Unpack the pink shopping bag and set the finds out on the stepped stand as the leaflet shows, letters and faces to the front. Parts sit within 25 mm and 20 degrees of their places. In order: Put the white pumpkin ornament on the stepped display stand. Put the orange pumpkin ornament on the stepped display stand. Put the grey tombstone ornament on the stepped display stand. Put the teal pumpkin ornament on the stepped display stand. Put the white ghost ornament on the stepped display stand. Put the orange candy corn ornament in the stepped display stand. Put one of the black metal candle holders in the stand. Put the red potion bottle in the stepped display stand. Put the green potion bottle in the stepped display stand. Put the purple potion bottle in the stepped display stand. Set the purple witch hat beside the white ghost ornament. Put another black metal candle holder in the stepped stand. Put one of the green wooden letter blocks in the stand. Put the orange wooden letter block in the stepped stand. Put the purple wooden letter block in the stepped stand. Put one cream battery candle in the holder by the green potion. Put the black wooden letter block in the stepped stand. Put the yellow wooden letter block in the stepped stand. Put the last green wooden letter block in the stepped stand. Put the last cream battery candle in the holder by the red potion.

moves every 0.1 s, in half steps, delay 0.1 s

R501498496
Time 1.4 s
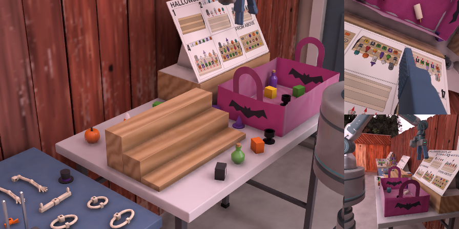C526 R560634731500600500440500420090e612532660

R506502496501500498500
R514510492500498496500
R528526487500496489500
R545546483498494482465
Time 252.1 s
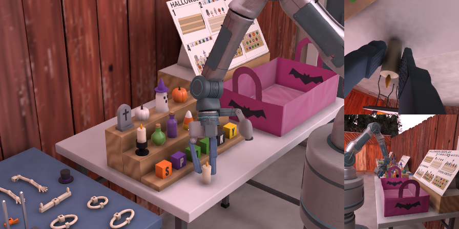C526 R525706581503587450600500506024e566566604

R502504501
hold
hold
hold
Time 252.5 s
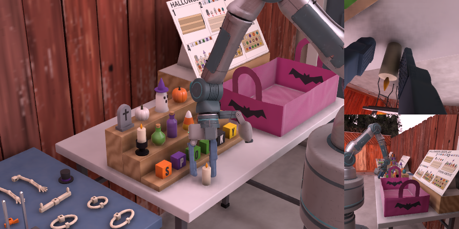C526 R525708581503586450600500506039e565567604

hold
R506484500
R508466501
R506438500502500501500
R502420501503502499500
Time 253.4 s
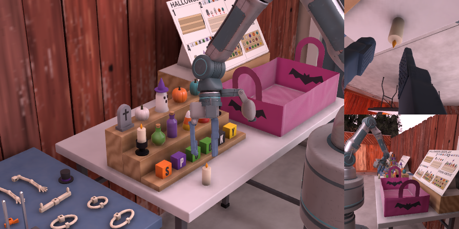C526 R525688580503589454600496498039e581555600

R499496487532558478496
R499510487536566480500
R499516487536568486500
R501516487533564491505
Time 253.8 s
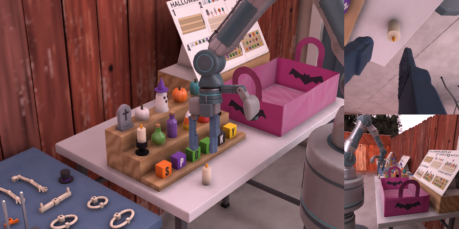C526 R525686578502597474590486458042e586551592

R502514490527556496515
R501510492522548498500
R500506494517536500500
R501502496513522501500
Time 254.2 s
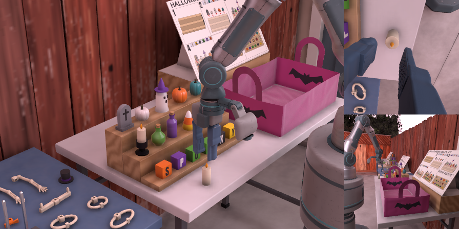C526 R524689575500600494564495424037e585552585

R503500499506512500485
R504498500502506501500
hold
hold
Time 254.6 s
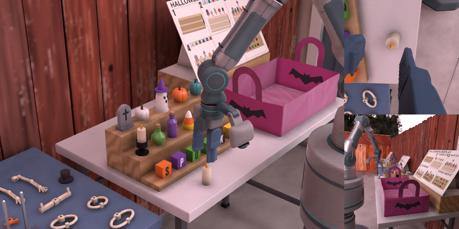C526 R524690575500600500555500417052e585552583

hold
hold
hold
R501512503
R500526504
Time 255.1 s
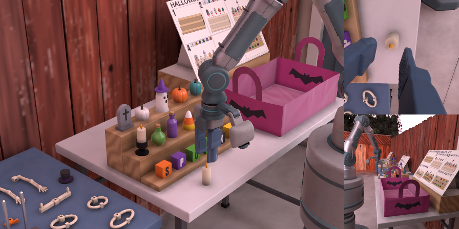C526 R524690575500600500555500417037e585552583

R500540504
R503546503
R503548503
R500544504
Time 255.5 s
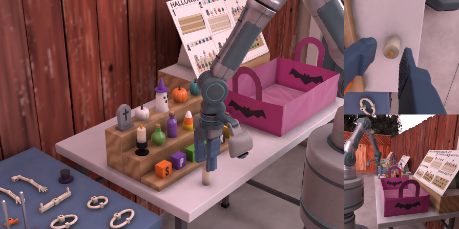C526 R524699575500600500555500417037e579555583

R498534506
R498522506
R499510504
hold
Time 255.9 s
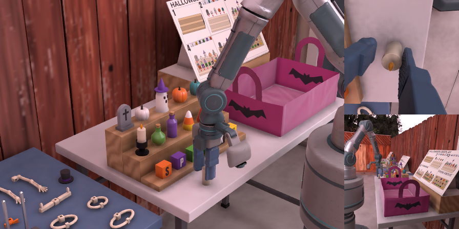C526 R523706576500600500555500417037e573560582

hold
R502496501500500500475
hold
hold
hold
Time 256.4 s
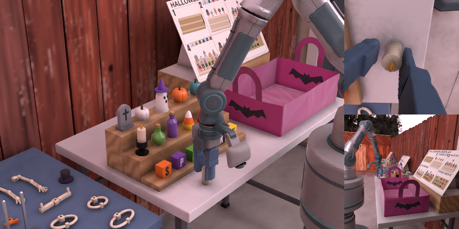C526 R523706577500600500555500416025e573560582

hold
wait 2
R503488499
R503474499
R502452501
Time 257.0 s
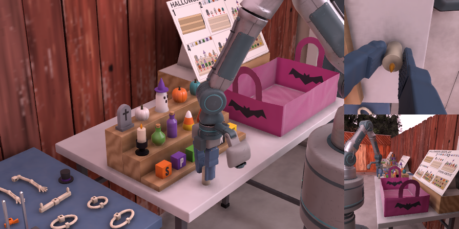C526 R523705577500600500555500417024e573560582

R502436501
R502438501
R503450499
R503472499
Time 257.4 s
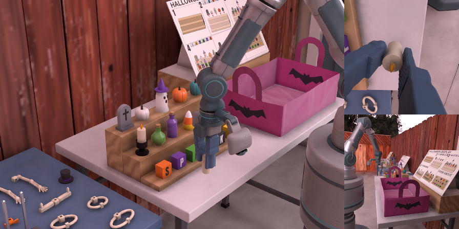C526 R523695576500600500555500416024e581554583

hold
hold
R504494512500504500500
R505490526500510500500
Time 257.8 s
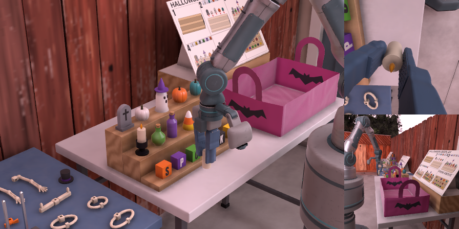C526 R523691576500600500555500417024e583553584

R508484546500518500500
R509478566500524500500
R509470587502532501500
R511466603502538501500
